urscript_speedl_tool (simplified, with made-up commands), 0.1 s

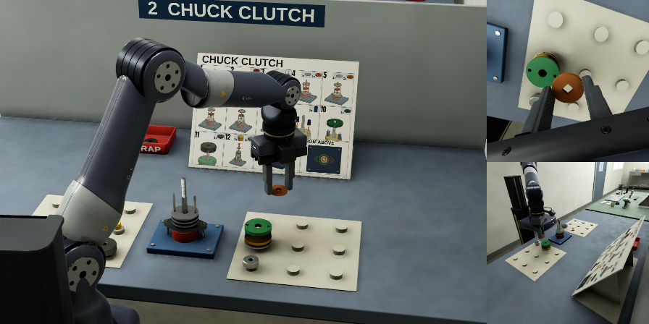R 73 871 1518, 1 100 0, 92 -1 40, 38. Base. Camera 1012, 0 47 88, 100 0 0

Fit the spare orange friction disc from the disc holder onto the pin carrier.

speedl(in_tool([0.099, -0.189, -0.088, -0.05, 0.03, -0.59]), a=5)
rq_move(195)
set_base([0.000, 0.000, 0.00])
